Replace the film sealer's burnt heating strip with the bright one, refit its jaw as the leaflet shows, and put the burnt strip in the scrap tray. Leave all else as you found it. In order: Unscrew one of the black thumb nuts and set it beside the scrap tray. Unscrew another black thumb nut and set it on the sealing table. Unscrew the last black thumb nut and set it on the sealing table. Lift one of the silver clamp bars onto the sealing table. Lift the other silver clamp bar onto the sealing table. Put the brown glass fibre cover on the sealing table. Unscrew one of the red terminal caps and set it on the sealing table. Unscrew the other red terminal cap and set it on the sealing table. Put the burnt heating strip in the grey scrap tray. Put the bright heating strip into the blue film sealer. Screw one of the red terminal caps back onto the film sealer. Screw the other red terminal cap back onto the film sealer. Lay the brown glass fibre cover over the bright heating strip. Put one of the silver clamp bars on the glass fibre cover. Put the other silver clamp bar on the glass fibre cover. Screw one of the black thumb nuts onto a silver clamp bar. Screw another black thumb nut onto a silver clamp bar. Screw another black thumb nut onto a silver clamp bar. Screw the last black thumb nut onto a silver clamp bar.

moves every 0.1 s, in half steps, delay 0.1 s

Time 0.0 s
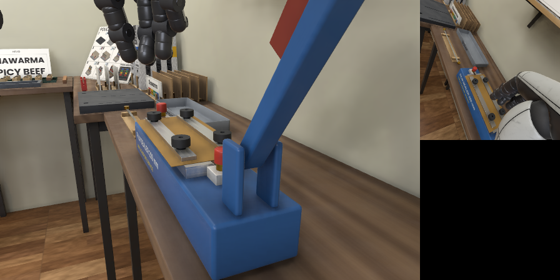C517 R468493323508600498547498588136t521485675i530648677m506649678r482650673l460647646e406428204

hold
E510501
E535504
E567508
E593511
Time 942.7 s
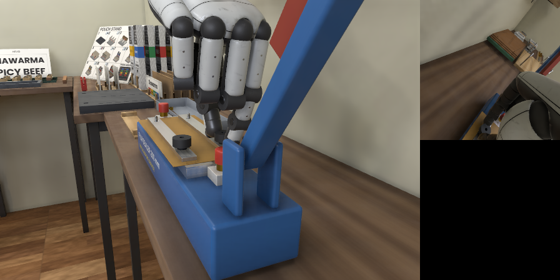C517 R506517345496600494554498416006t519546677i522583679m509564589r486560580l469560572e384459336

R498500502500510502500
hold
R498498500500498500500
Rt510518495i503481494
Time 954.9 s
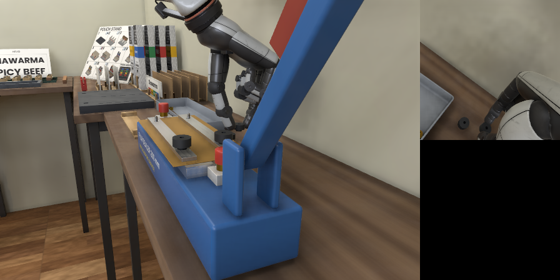C517 R513529400505600494591498542005t522548676i522586678m510564590r485561579l469559572e392460341

R482482487500492500500
R484478489502490500500
R486476489500488500500
R488476488500486502500
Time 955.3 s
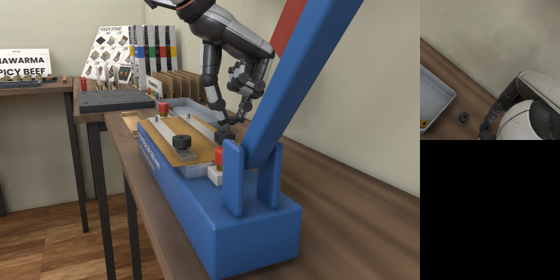C517 R510526398506600494588498547005t522548676i522586678m510564590r485561579l469559572e388460339

R486476487500486502500
R486476487500488500500
R488476488502488500500
R488478490502488502500
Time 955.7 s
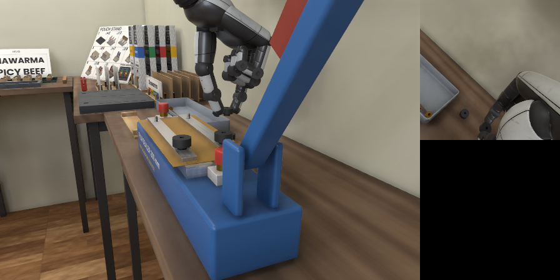C517 R506520395506600495583498556005t522548676i522586678m510564590r485561579l469559572e386459338

R490478490500486502500
R490476490500486500500
R488478486500486500500
R485480483500486502500
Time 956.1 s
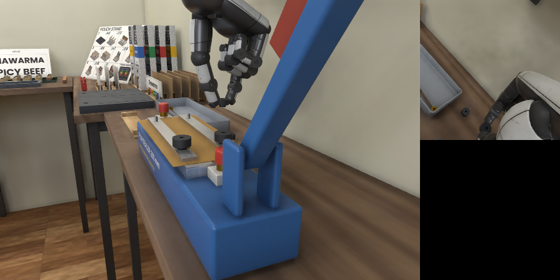C517 R504515392507600496576498564005t522548676i522586678m510564590r485561579l469559572e385459337

R485482483500480502500
R485486483500472500500
R483490481500468500500
R482492478502468502500
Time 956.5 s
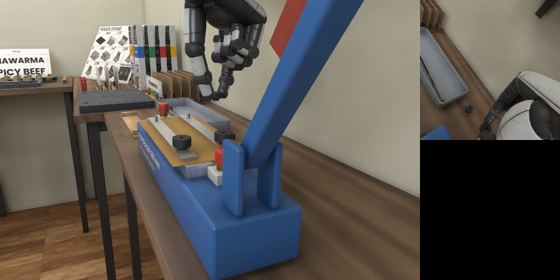C517 R501512388508600496564498577005t522548676i522586678m510564590r485561579l469559572e385459336

R482494478502468502500
R484494479500468502500
R484494479500468502500
R481494480500468502500
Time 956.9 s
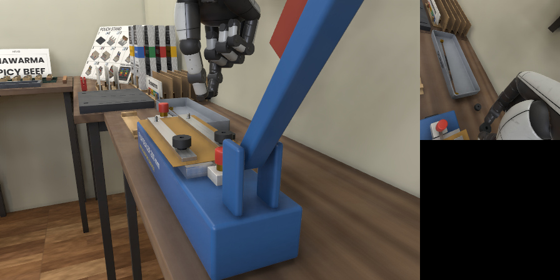C517 R497511384509600499544498590005t522548676i522586678m510564590r485561579l469559572e387459335

R481494480500468502500
R481494482499468504500
R479496480499468504500
R481494482500468502500
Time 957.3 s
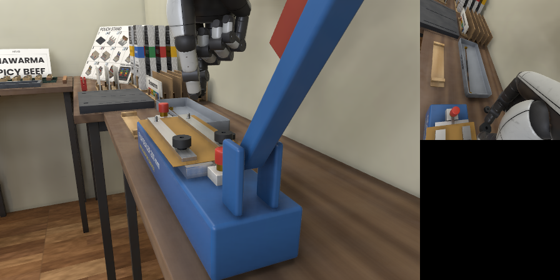C517 R494509379509600501521498598005t522548676i522586678m510564590r485561579l469559572e390460335

R483498483500472502500
R486502485499482504500
R492506488497490504500
R497508495
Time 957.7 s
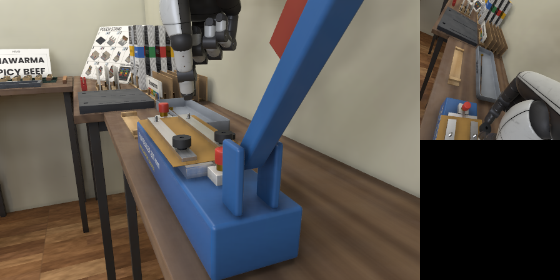C517 R491509375508600502503498600005t522548676i522586678m510564590r485561579l469559572e393460334

hold
hold
hold
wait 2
R498500498
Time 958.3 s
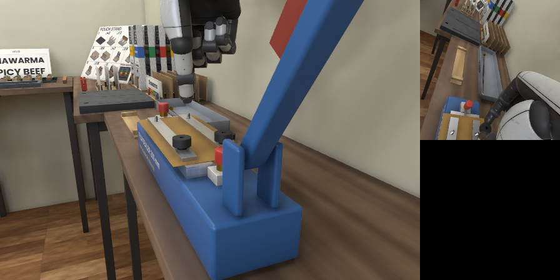C517 R491510375507600501502499600005t522548676i522586678m510564590r485561579l469559572e394461334

R498504498
R498508498
R498510498
R500510498
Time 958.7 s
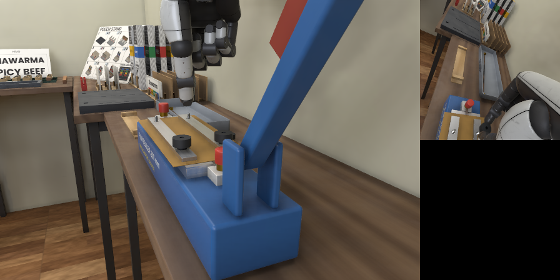C517 R491512375507600501503499600005t522548676i522586678m510564590r485561579l469559572e394461334

R500510500
R498510500
R498508498
R498508498
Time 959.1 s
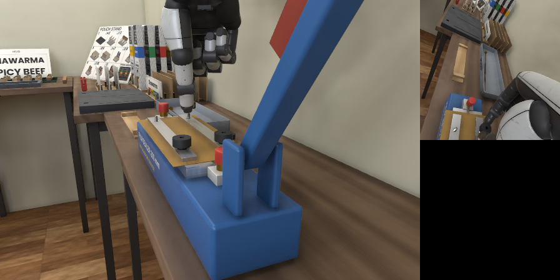C517 R491514375507600501503499600005t522548676i522586678m510564590r485561579l469559572e394461334

R500506498
hold
R498500500
R498500500
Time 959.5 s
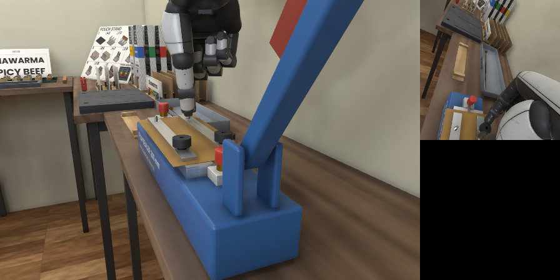C517 R491515375507600501503498600005t522548676i522586678m510564590r485561579l469559572e394461334

R498502500
R498502498
R498502498
hold
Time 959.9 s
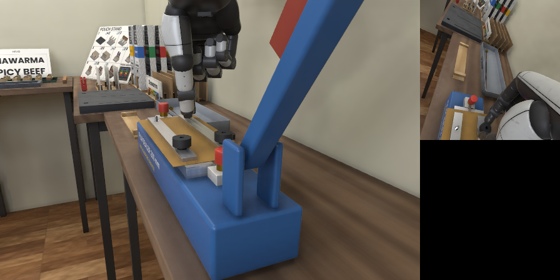C517 R491516375507600501503499600005t522548676i522586678m510564590r485561579l469559572e394461334

hold
R500502500
R498502498
R498502498
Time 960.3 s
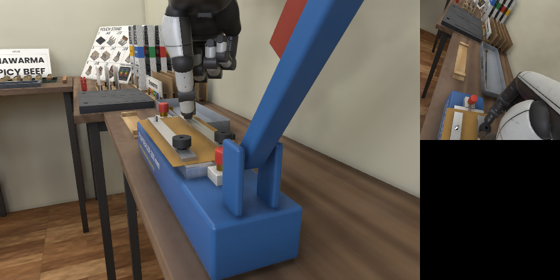C517 R491517375507600501503498600005t522548676i522586678m510564590r485561579l469559572e394461334

R498498498
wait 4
Rt499509498i502489497
R498498498500508500500
R498500498500524500500
R498500498500542500500
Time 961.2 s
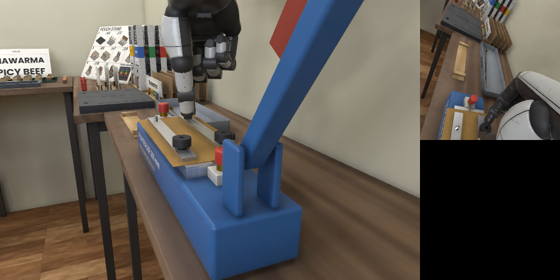C517 R491516375507600501505498600005t522548676i522586678m510564590r485561579l469559572e393460334

R498500498500558498500
R498500498500568498500
R496500497498572498500
R496500497498572498500
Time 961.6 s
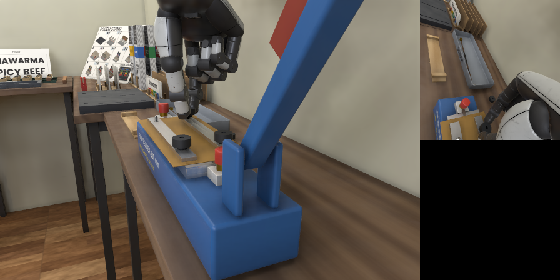C517 R490517375506600499543499590005t521548676i523586678m510564590r485561579l469559572e381458333

R496500497499570496500
R498500498499570496500
R496500499498570498500
R496500499496570497500
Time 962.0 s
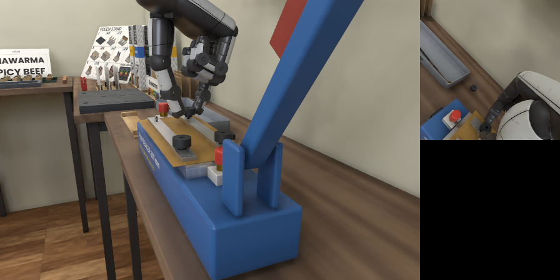C517 R490517377504600495583499556005t521549676i523586678m510564590r485561579l469559572e367458332

R498500500498570498500t501508498
R498500500498572498500
R498500500498572500500
R498500500498570500500
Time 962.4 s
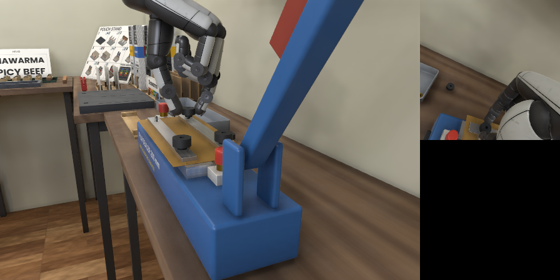C517 R491517378502600494600499507005t521549676i523587678m510564590r485561579l469559572e364458329

R498502500498570500500
R498502500498570502500
R498502500498572502500
R498502500498572502500
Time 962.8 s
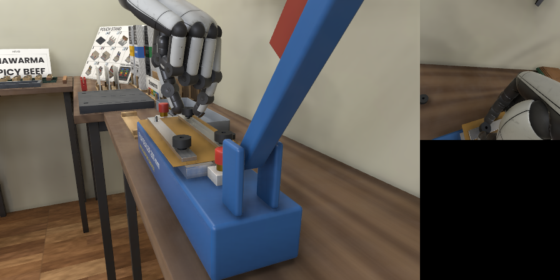C517 R491516378499600494590498456005t521549676i523586678m510564590r485561579l469559572e371458332

R498502502497568504500
R500502502497558504500
R500504500497546504500
R498502500499526504500t502509498i501490497
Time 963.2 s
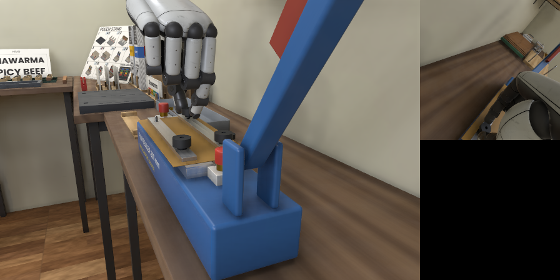C517 R493517378496600495558498418005t521548677i523586678m510564589r485561579l469559572e383459341

hold
hold
R498498498500500500500t501507498i501492498
Rt500503499i500497499
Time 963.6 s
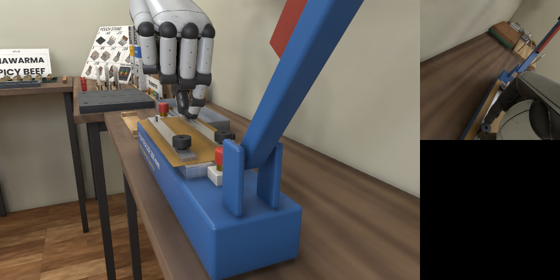C517 R493517378495600495548498412005t522548677i522586678m510564589r485561579l469559572e387460343

Rt500499500i500501500
Rt500499500i500501500
Rt500498500i500502500
Rt500498500i500502500
Rt500495500i500505500m500500502r500499501l500499501
